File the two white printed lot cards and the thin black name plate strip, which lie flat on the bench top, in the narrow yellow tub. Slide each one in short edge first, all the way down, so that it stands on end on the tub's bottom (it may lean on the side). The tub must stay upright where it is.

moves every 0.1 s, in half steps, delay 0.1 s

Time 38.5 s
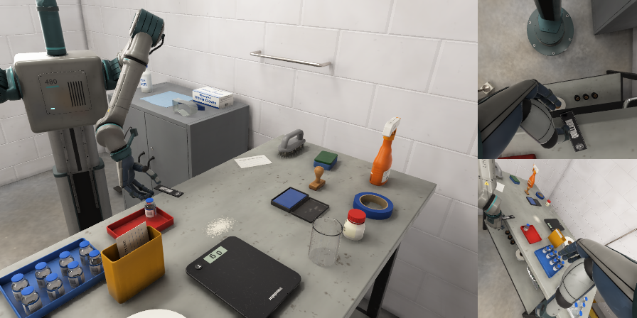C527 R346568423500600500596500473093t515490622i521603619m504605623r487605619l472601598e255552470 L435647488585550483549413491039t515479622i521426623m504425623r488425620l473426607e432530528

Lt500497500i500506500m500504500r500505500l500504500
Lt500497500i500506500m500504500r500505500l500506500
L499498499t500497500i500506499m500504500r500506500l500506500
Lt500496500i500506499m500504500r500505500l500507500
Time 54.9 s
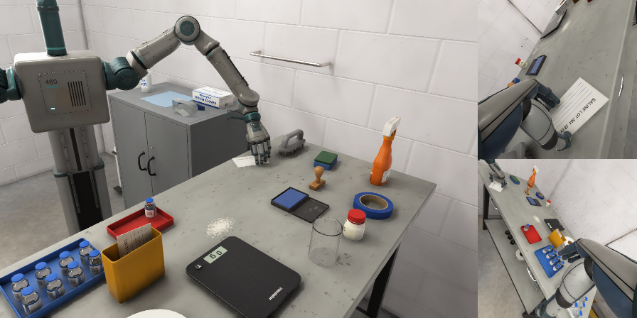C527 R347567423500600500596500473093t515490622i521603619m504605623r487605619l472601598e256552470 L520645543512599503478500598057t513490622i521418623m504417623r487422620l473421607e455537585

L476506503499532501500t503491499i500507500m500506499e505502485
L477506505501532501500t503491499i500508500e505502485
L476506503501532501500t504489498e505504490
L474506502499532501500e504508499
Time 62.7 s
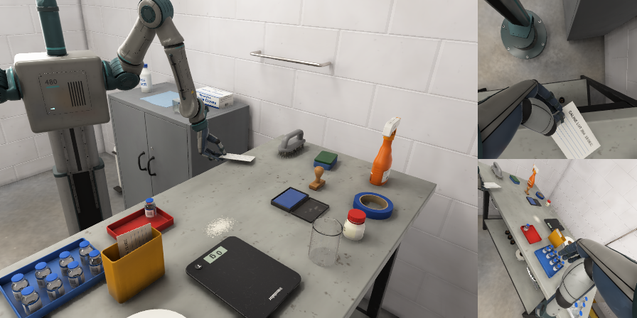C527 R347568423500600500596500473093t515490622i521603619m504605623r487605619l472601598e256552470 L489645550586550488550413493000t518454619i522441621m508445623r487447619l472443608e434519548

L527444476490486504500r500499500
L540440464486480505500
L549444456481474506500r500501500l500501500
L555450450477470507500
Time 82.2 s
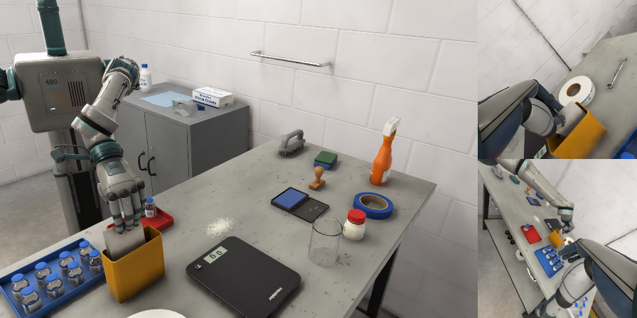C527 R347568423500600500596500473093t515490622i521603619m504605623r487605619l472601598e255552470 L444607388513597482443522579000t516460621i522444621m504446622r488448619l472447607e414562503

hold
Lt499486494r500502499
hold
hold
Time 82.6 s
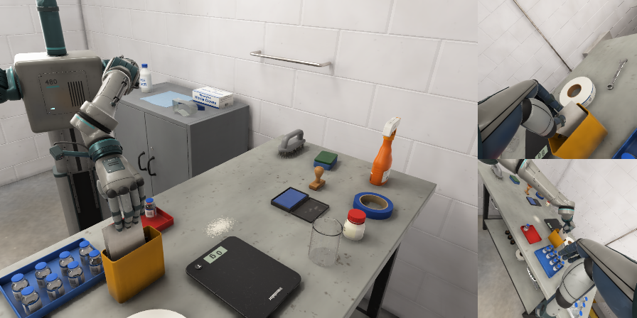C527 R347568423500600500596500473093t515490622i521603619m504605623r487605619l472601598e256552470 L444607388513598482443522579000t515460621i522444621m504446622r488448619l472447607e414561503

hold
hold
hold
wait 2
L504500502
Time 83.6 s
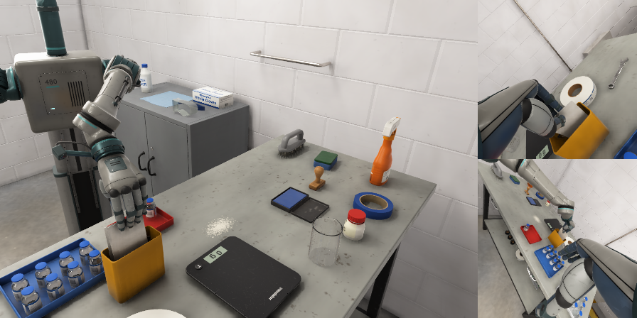C527 R347568423500600500596500473093t515490622i521603619m504605623r487605619l472601598e255552470 L445607389513598482443522579000t515460621i522444621m504446622r487448619l472447607e416559504

L511504506
L510508505
L506508503
L503508503
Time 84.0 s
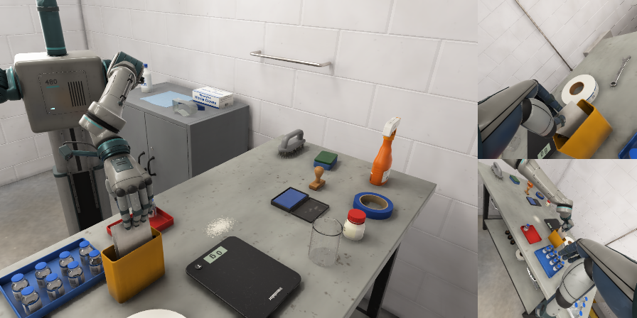C527 R347568423500600500596500473093t515490622i521603619m504605623r487605619l472601598e255552470 L447608390513598482443522579000t515460621i522444621m504446622r488449619l472447607e418557505

L500508500
L497506497
L496508496
L493510493
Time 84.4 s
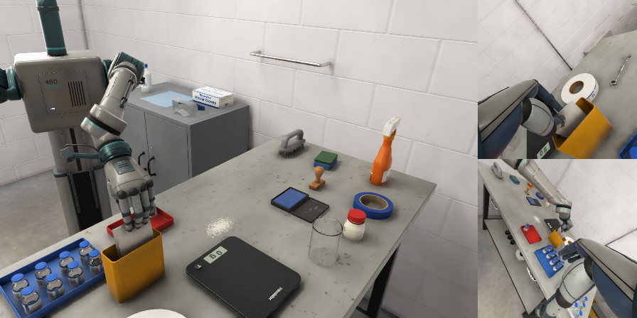C527 R347568423500600500596500473093t515490622i521603619m504605623r487605619l472601598e255552470 L448609390513597482443522579000t515460621i522444621m504446622r488449619l472447607e418558505

L491510490
L491510490
L493512490r500501500
L493512490
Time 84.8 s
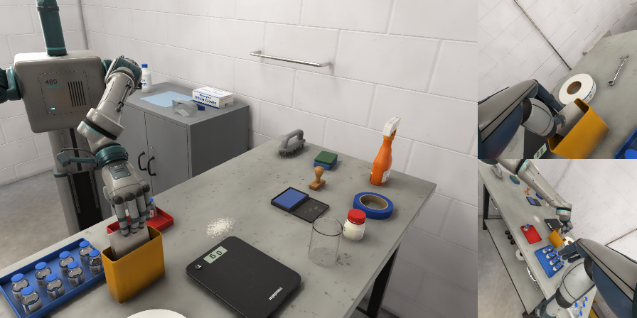C527 R347568423500600500596500473093t515490622i521603619m504605623r487605619l472601598e256552470 L446611389513598482443522579000t515460621i522444621m504446622r488449619l472447607e416562503

L493514493
L497514494r501502499
L499514496t500487494i499506498
L500514497
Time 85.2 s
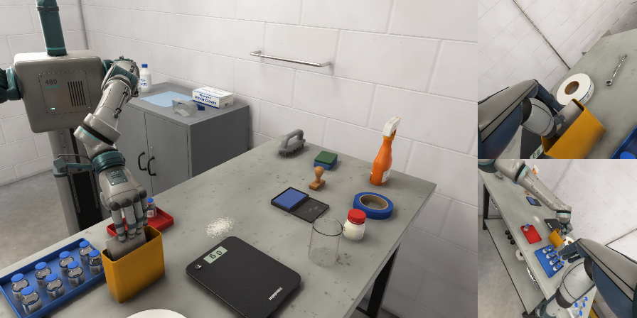C527 R347568423500600500596500473093t515490622i521603619m504605623r487605619l472601598e256552470 L445614387513598482443522579000t515460621i522444621m504446622r488448619l472447607e413568502

L502514496t500486494r500501500
L501512499
L501508499
Lr500502499
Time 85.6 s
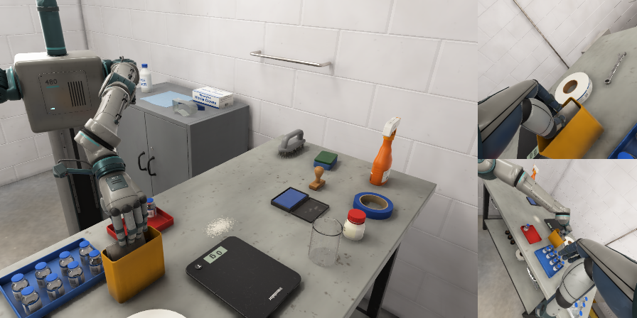C527 R347568423500600500596500473093t515490622i521603619m504605623r487605619l472601598e255552470 L444616386513598482443522579001t515461621i521444621m504446622r488449620l472447607e412572501

hold
hold
Lt499490496i500505499m500503499r500501500
L503502497499500499500t500496499i500502500m500501500
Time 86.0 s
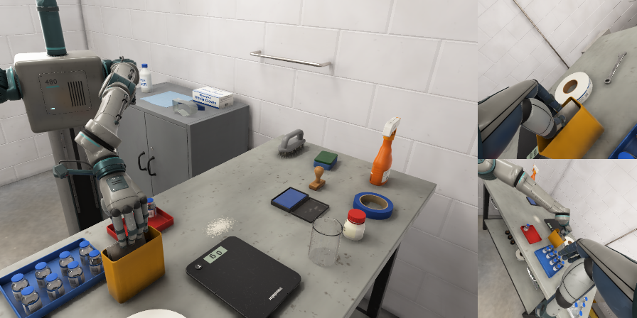C527 R347568423500600500596500473093t515490622i521603619m504605623r487605619l472601598e255552470 L445617386513598482443522579001t515461621i521444621m504446622r488449619l472447607e411572501

Lt500501500i500499500m500499500r500499500l500499500
L501502499499500499500t500503500i500497501m500497500r500497500l500497501
L501498499
L501494499
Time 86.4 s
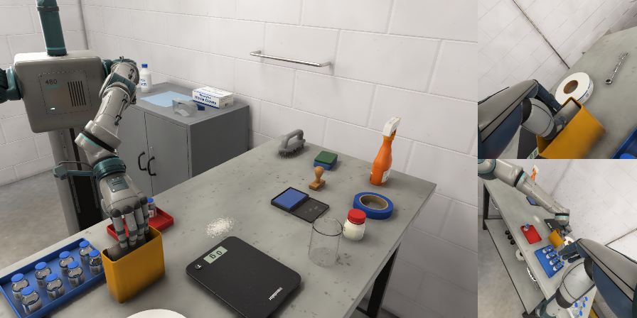C527 R347568423500600500596500473093t515490622i521603619m504605623r487605619l472601598e256552470 L445617386514597481443523579006t515463621i521441622m504444622r488447620l472445607e412572501

L500492500m500498500r500493500l500493501
L499492501t500503500i500496500m500495500r500490500l498489501
L497492503t500504500m500495500r500493500l500492500
L494494505r500496500l501498500
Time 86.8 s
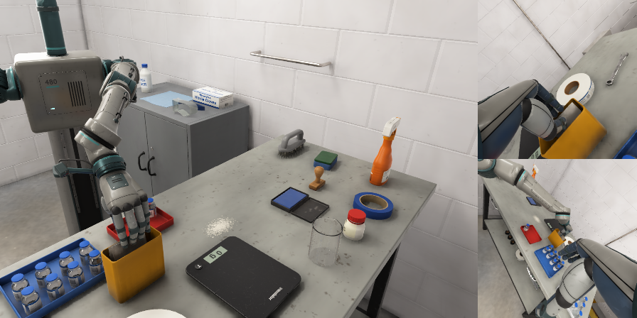C527 R347568423500600500596500473093t515490622i521603619m504605623r487605619l472601598e255552470 L445615386514597481443523579013t515466621i521438623m504439622r487438620l471435608e413569501

L491496508l501499500
L491496511m500499501
L490492509t500500501
L493486507
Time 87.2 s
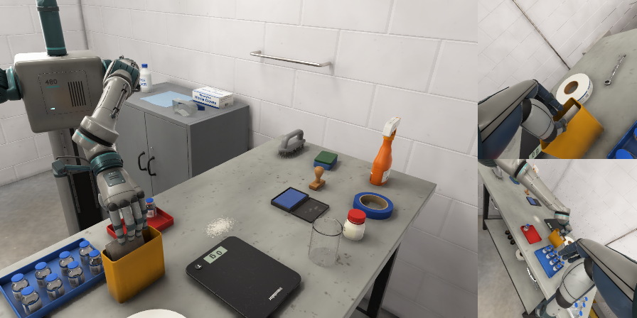C527 R347568423500600500596500473093t515490622i521603619m504605623r487605619l472601598e255552470 L443614388514597481443524579016t515468621i521437623m504437623r487436620l472434608e415563503

L495474507
L498460510t500501500i500499500m500499500r500499500
L506448524
L514444545t500505500i500495500m500495500r500495500l501497500
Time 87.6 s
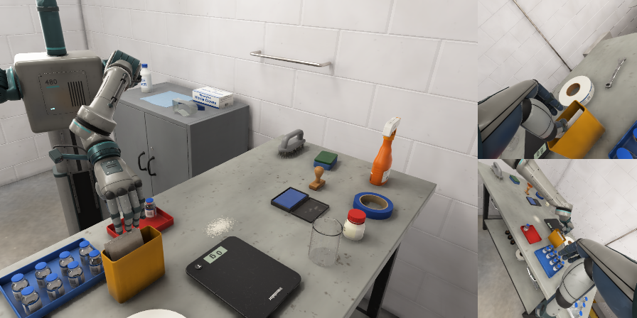C527 R347568423500600500596500473093t515490622i521603619m504605623r487605619l472601598e255552470 L442608390514597481443524579017t515468622i521436623m504437623r487436620l472434608e416556505

L527452568t500506500i500495500m500494500r500495500l501495500e530402557
L537468585i500496500
L544478595t500507500i500493500m500493500r500493500l500492499
L545480597t500504500i500495500m500496500r500496500l499495500
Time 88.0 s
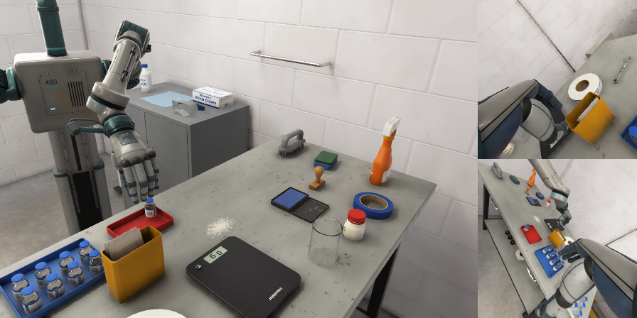C527 R347568423500600500596500473093t515490622i521603619m504605623r487605619l472601598e256553470 L448599405515597481444524579028t515474622i521431623m504430623r487430620l473429608e422537516

L544482595t500510500i500490500m500491500r500491500l500492499
L540482588t500504500i500496500m500496500r500496500l500496499
L530486565t500511500i500490500m500490500r500489500l500492498
L518494540l500492498
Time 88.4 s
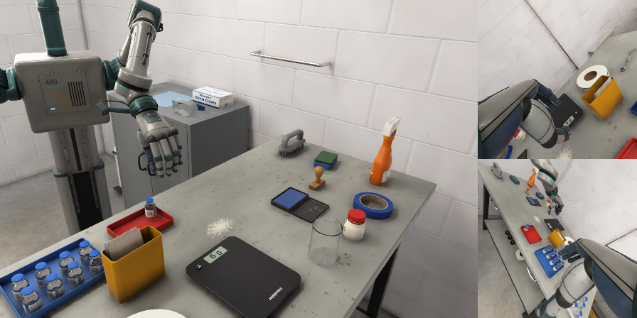C527 R347568423500600500596500473093t515490622i521603619m504605623r487605619l472601598e256553470 L457594425514597480444524579045t515482622i521422623m503422623r487422620l473421607e428523533

L509500516l500495499
L503500503
Ll500499500
L500500500
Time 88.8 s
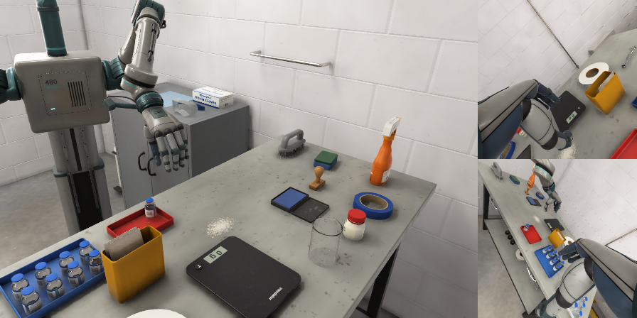C527 R347568423500600500596500473093t515490622i521603619m504605623r487605619l472601598e256552470 L458594429514597481443524579059t515490622i521415623m503415623r487414620l473415605e430521538

hold
hold
hold
hold
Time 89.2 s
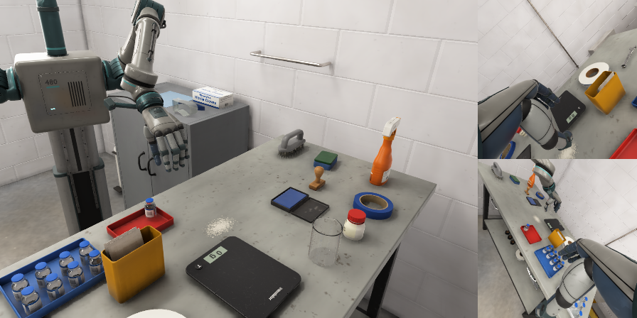C527 R347568423500600500596500473093t515490622i521603619m504605623r487605619l472601598e256552470 L458594429514597481443524579060t515490622i521415623m503415623r487414620l472414605e430521538

hold
hold
hold
hold
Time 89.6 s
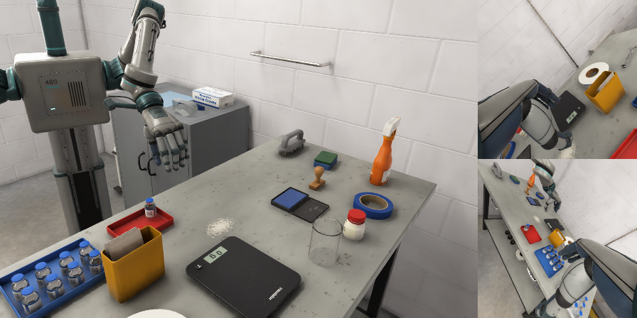C527 R347568423500600500596500473093t515490622i521603619m504605623r487605619l472601598e256552470 L458594429514597481443524579060t515490622i521415623m503415623r487414620l472414605e430521538

hold
hold
hold
hold
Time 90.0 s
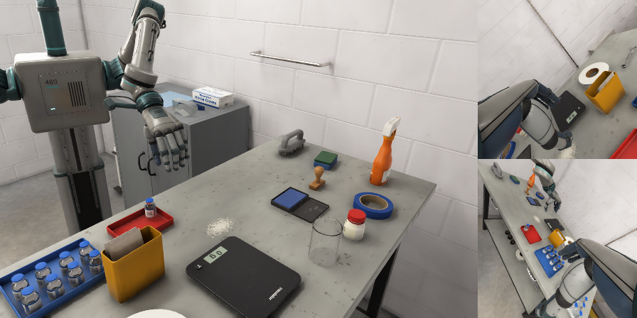C527 R347568423500600500596500473093t515490622i521603619m504605623r487605619l472601598e256552470 L458594429514597481443524579060t515490622i521415623m503415623r487414620l472414605e430521538

done
